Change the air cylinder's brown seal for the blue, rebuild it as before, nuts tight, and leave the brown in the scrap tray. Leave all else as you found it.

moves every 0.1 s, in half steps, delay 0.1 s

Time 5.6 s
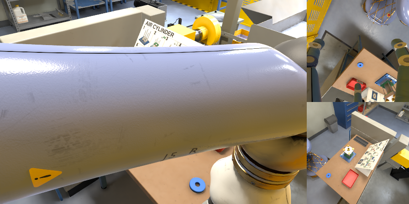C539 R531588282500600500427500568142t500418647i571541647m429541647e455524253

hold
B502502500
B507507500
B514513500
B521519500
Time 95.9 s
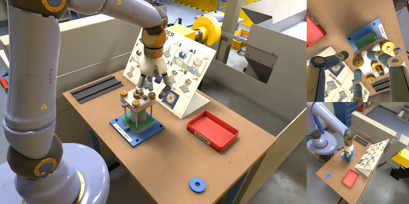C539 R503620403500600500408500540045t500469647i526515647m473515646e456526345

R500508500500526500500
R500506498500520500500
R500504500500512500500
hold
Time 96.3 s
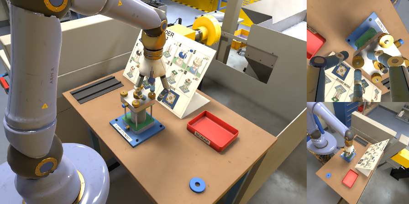C539 R503622403500600500417500555045t500469647i526515647m473515646e456526346

R500500500
hold
Rt500504499i498499500m502499500
Rt500510499i493496500m507496500
Rt500506500i495497500m505497500
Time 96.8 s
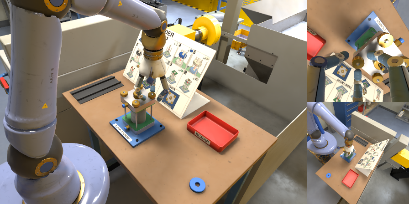C539 R503622403500600500417500556039t500474646i524514647m475514646e456526346

Rt500510497i487493495m513493495
Rt500501500i498499500m501499500
Rt500503501i497499501m498501501
Rt500505498i493496497m509495496
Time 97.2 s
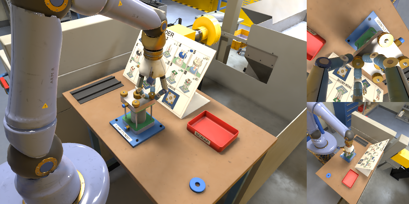C539 R503622403500600500417500556027t500479646i518510646m480511646e456526346

Rt500522488i473484482m529484482
Rt500533478i462478465m541477465
Rt500527483i466481472m536480472
Rt500521488i472485480m530484480
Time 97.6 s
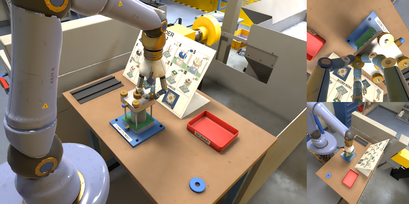C539 R503622403500600500417500556019t500484644i515508645m482509645e456526346

Rt500516491i476488485m526487484
Ri477488485m525487485
Rt500516492i477489486
hold
Rt500515492m524488486
Rt500515492i478489486
Rt500514493i479490488m523489487
R498496498
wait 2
R500496498500472500500t500517491i476488485m527487484
R500496498500442500500t500519490i474487483m528486482
R500498500500424500500t500518490i475488483m528487482
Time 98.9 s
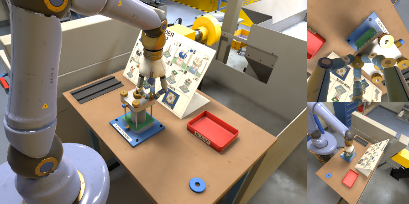C539 R503622403500600500410500543020t500484645i515508645m482509645e456526346

R500498500500414500500t500517491i476488484m528488483
R498496500500414500500t500516491i477489485m527489484
R498496500500420500500
R498498498500436500500t500516492i478489486m526489485
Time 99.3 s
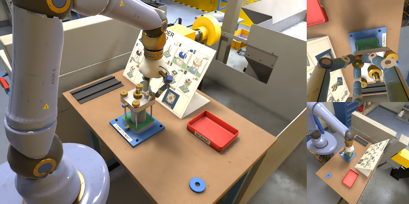C539 R503622404500600500401500483020t500484645i515508645m482509645e457526345

R496498498500454500500
R496498498500476500500
Ri478490487m525490486
Rt500515492i479491487m524491486
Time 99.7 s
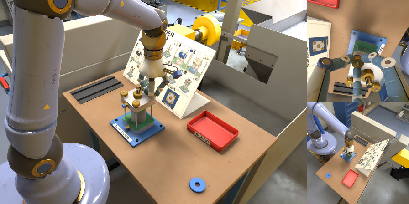C539 R503622404500600500410500456020t500483645i515507645m482509645e457526345

Ri480492488m524491487
R500498500m523491487
hold
hold
R498498498
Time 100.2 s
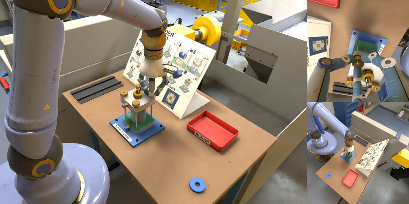C539 R503622404500600500410500456021t500483645i516508645m482510646e457526345

R500500500
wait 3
Rt500513494i480492489m522491488
Rt500506497i490496495m511496495
Rt500499500i500500501m501500500
Ri501500500m499500500
Rt500499500i501501500m499501500
Rt500499500i501501500m499501500
Ri501501500
hold
hold
R500498498500524500500
R498496498500560500500
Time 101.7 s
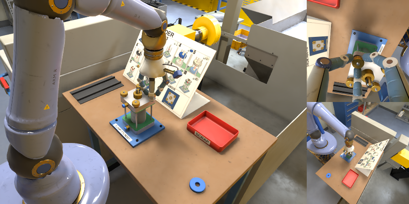C539 R503622404500600500409500458026t500481645i518510646m480511646e457526345

R498498498500584500500
R498498498500594500500
R500498500500594500500m501499499
R500498500500590500500
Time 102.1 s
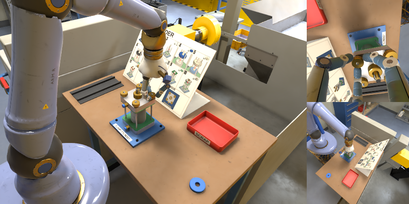C539 R503621403500600500402500521026t500480645i518510646m480511646e456526345

R500500500500566500500
R500500500500528500500
Rm501499500
hold
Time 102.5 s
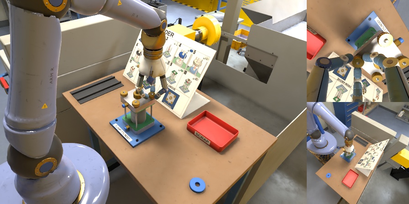C539 R503621404500600500417500556026t500481645i518510646m480511645e456526346

R500500500500500500500t500498501i501501501m498502501
Ri499500500m500501500
Rt500511495i484491492m516492493
Rt500523487i471484480m529484481
Rt500531479i462478466m538478467
Rt500529481i464480468m536479469
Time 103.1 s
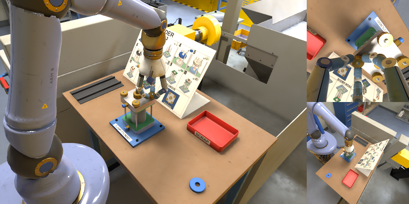C539 R503621404500600500417500556020t500483644i515508645m483510645e456526346

Rt500528482i465481470m535479471
R502496500500476500500t500529481i464480468m536478469
R502498500500438500500t500528482i465480469
R502498500500414500500t500527482i465481469m535478470
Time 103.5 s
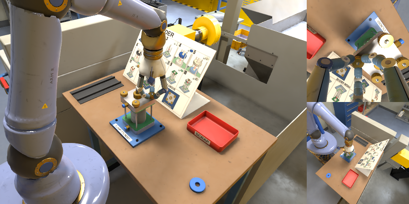C539 R503621403500600500410500544019t500484644i515508644m483511644e456526346

R500498502500406500500
R500498500500406500500t500527483i466481471m534478471
R500498500500410500500
R500498500500436500500
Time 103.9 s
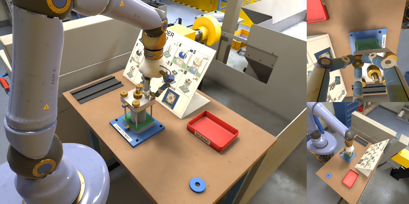C539 R503621404500600500403500475019t500484644i514508644m483510644e457526345

R498498500500472500500
hold
Rt500526483i467482472m534479472
R498498500500500500500t500525484i468483474m533480474
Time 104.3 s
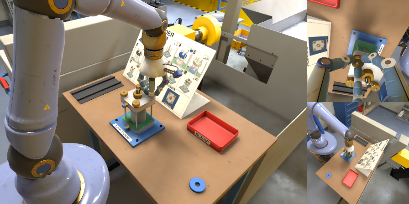C539 R503621404500600500410500456019t500483644i514508645m483510645e458526345

Rt500513494i483491490m518489490
Rt500499500i499500500m501500500
Ri501500500m499500500
Rt500499500i501501500m499501500
R500500500500524500500t500501499
R500500500500562500500i499500499
R500500500500586500500
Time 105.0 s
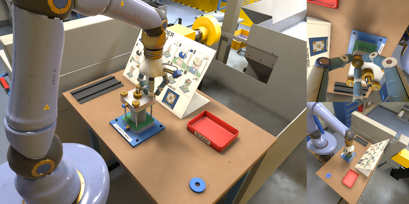C539 R503621404500600500405500469024t500481645i517509645m481511645e457526345

R500500500500594500500m501499499
R500498500500592500500i498500499
R500498500500590500500i497500499
R500500500500566500500
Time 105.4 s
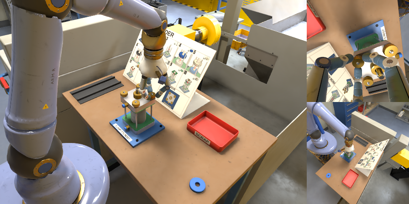C539 R503621404500600500407500537024t500481644i517509645m481511645e456526346

R500500500500528500500t500501500i497500499
Ri496500499
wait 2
Ri495500499
Rt500501499
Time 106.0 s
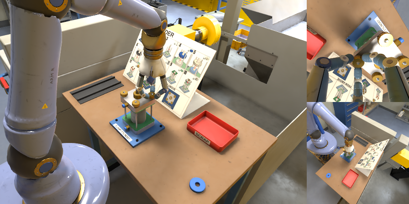C539 R503621404500600500417500556024t500481644i517509645m481511645e456526346

R502502502
Rm501499500
Ri495500498
Rt500501500i494500498
hold
Rt500503500i490497497m507496498
Rt500517492i474486484m524486485
Rt500529481i462479466m537478468
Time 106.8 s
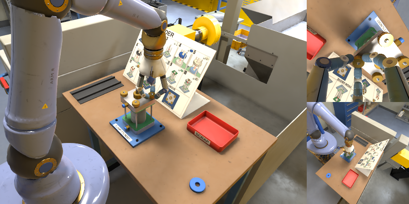C539 R503621404500600500417500555022t500482644i517509645m482510645e456526346

Rt500531478i459478461m539478464
R500500500500492500500t500529479i460480463m537479466
R500498500500460500500t500528480i461481465m536480468
R500498500500426500500t500527481
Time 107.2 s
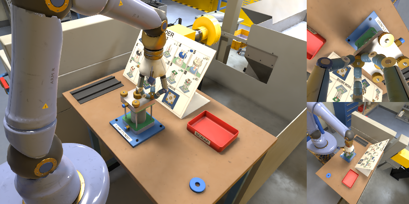C539 R503621404500600500413500550018t500484643i516507644m483509644e456526346

R500498500500408500500t500525483i464482469m535482471
R500498500500406500500t500529480i460480463m538480466
R500498500500408500500
R500498498500418500500t500529479m539480465
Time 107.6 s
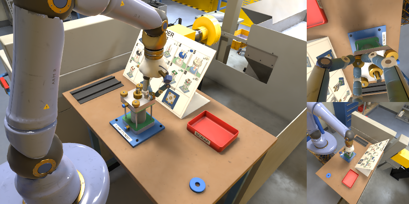C539 R503621404500600500401500484018t500485643i515507644m483508644e458526345

R500498498500452500500
hold
Rt500528480i462479464m540482466
hold
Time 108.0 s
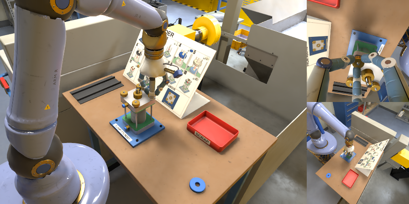C539 R504621404500600499410499456018t500485643i515508644m482507644e458526345

Rt500521487i470484477m531486479
Rt500507497i490495495m510495496
R500500498500510500500t500499500i500501500m500499500
R500500498500542500500m500500499
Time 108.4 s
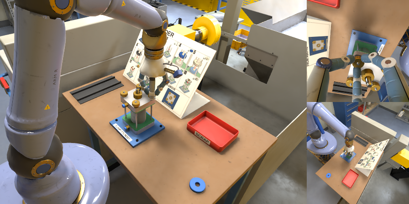C539 R503621404500600500410500457020t500483644i515508645m481508645e458526345

R500500500500576500500m501499499
R500500500500592500500
R500500500500594500500
R500500502500592500500
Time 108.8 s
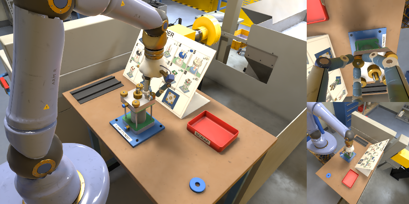C539 R503621404499600500401499512023t500482644i517508645m480509645e457526346

R500500502500582500500
R500500502500546500500t500502499i497500499m502498499
R500500502500514500500i496500499
Ri495500499m502498499
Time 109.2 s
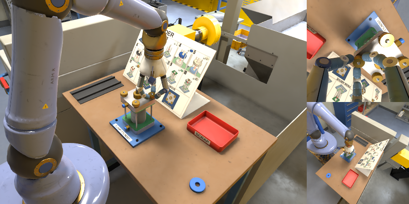C539 R503621404499600500417500556023t500482644i518508645m481509645e456526346

hold
Rt500502500i490497497m508498498
Rt500516492i474487483m525488485
Rt500529482i461480467m538481469
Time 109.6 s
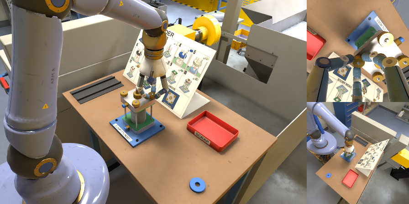C539 R503621404499600500417500556020t500483644i517507645m483508644e456526346

Rt500531478i459480461m539479464
R500498500500490500500i459481462m538480465
R500498500500458500500t500528480i459481464m537480467
R498496500500424500500i460481465
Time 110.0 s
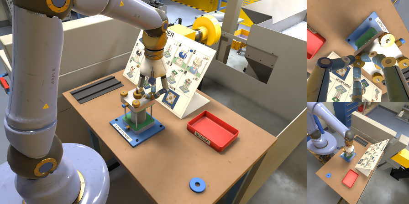C539 R503621404499600500410499544018t500485643i516507644m483507644e457526346

R498496500500408498500i460480464m539481466
R498498500500406498500
R498498500500408500500i463478465m541485466
R498498502500418500500i466476466m542487466
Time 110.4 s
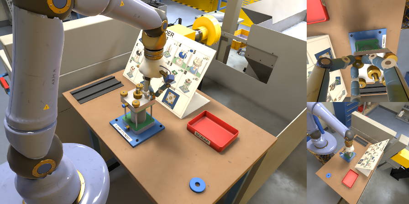C539 R504621403500600500403500476018t500485643i512510644m479502644e457526345

R498496502500452500500t500527481i467476467m543489467
R498496500500484500500t500527482i468475468
R498498500
Rt500526482m542490468
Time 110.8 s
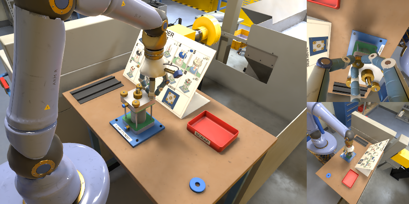C539 R504621404500600500410500456018t500485643i514508644m480503644e458526345

Rt500519488i475482480m533491479
Rt500506497i491495496m510496496
R498498498500508500500t500499500i498502500m499498500
R498498498500542500500i499503500m498499500
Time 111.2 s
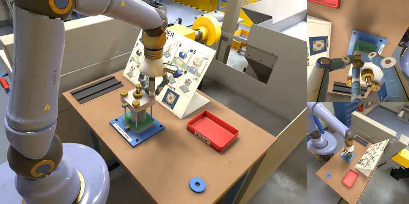C539 R503621404500600500409500458021t500483644i516507645m480505645e458526345

R498500500500576500500
R500500500500592500500
R500500500500594500500m501499499
R500500500500592500500i497500499m501498499
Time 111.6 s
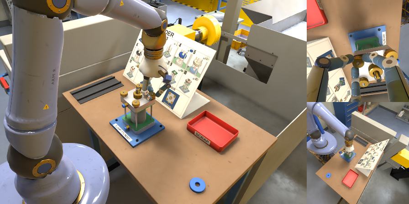C539 R503621404500600500402500521024t500482644i517509645m478505645e457526345

R500500500500580500500t500502499i496500498
R500500500500546500500
R500500502500516500500t500502499i495500498
Rt500502499m502499499
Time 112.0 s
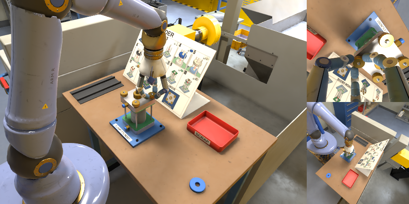C539 R503621403500600500417500556023t500483643i517509645m478504644e456526346

Ri494500498
Rt500495503i499501501m502508502
Rt500510496i481490490m520497492
Rt500524486i466481474m535487476
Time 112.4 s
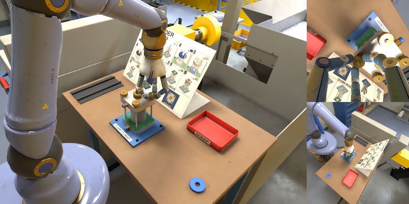C539 R503621404500600500417500556022t500482644i517508645m481507645e456526346

Rt500532477i459478460m541480462
R500498500500490500500t500525484i464482470m536483472
R500498500500458500500t500520488i468485476m531486478
R500498500500426500500t500523485i465483471m535485473
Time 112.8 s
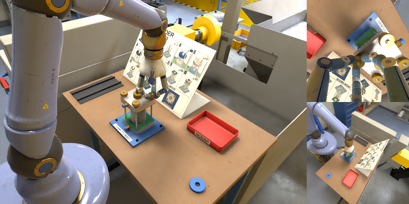C539 R503621404500600500410500544019t500485643i515508645m481505644e457526346

R500498500500410500500t500527482i462479465m540484467
R500498502500404500500t500528480i462477462m542485464
R498498502500406500500i463476463
R498498502500418500500i464476464m543487465
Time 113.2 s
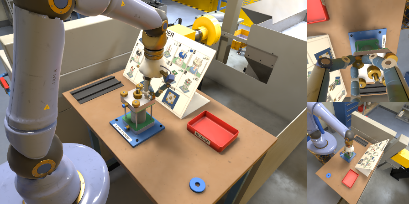C539 R504622404500600499403500476018t500485643i513510644m480502644e458526345

R498498500500452500500
hold
Rt500527481i465475464m544488465
hold
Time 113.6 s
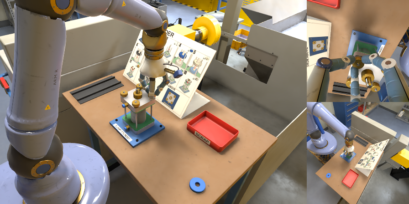C539 R504622404500600499410500456018t500485643i513510644m480503644e458526345

R500500500500500500500
hold
Rm544488464
hold
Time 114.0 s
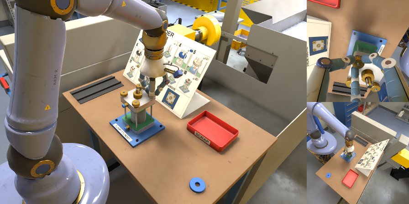C539 R504622404500600500410500455018t500485643i514509644m481504644e458526345

Rt500522486i469479473m539488471
Rt500509495i486491492m516495492
R498498498500504500500t500499500i499500500m500499500
R498498498500536500500i500501500m499500500
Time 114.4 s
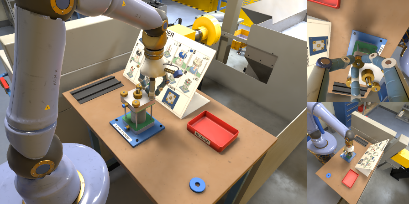C539 R504621404500600500410500457021t500483643i515509645m479504644e458526345

R498498500500572500500
R498498500500588500500i499500499
R498498500500594500500m502499499
R500498500500594500500
